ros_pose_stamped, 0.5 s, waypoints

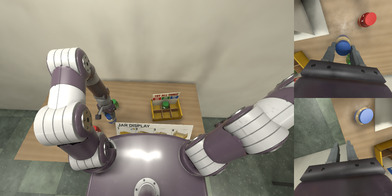R 207 -412 161, 0 0 -100, 16 99 0, 24. L 305 248 171, -13 5 -99, 37 93 0, 45. Base. Camera 9 1 909, 51 1 -86, 3 -100 0
right_pose: {position: {x: 0.2072, y: -0.4122, z: 0.1605}, orientation: {x: 0.079, y: 0.997, z: 0.000, w: 0.000}}
right_gripper: {position: 0.0244}
left_pose: {position: {x: 0.3051, y: 0.2480, z: 0.1715}, orientation: {x: -0.189, y: -0.979, z: -0.013, w: 0.069}}
left_gripper: {position: 0.0452}
base: {forward: 0.0000, left: 0.0000, turn_left: 0.000}

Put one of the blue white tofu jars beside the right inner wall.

right_pose: {position: {x: 0.2072, y: -0.4121, z: 0.1604}, orientation: {x: 0.079, y: 0.997, z: 0.000, w: 0.000}}
left_pose: {position: {x: 0.3736, y: 0.2019, z: 0.1829}, orientation: {x: -0.460, y: -0.885, z: -0.034, w: 0.059}}
left_gripper: {position: 0.0395}
